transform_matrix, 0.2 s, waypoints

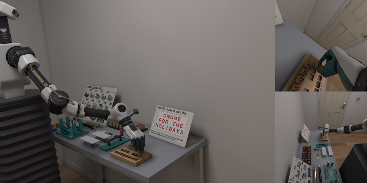R 325 -699 60, 0 0 -100, 4 -100 0, 5, tips 15 32 124, 16 59 125, 7 45 63, -10 43 56, -22 42 51. Base. Camera -437 -1559 595, 66 72 -20, 72 -68 -8
matrix: 0.999 0.038 -0.001 0.325 0.038 -0.999 0.000 -0.699 -0.001 0.000 -1.000 0.060; gripper: 0.005; thumb: 0.015 0.032 0.124; index: 0.016 0.059 0.125; middle: 0.007 0.045 0.063; ring: -0.010 0.043 0.056; little: -0.022 0.042 0.051
base: 0.000 0.000 0.000

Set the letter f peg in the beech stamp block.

matrix: 0.999 0.038 0.001 0.324 0.038 -0.999 0.000 -0.701 0.001 0.000 -1.000 0.056; gripper: 0.000; thumb: 0.017 0.048 0.119; index: 0.018 0.043 0.119; middle: 0.007 0.045 0.062; little: -0.022 0.042 0.050
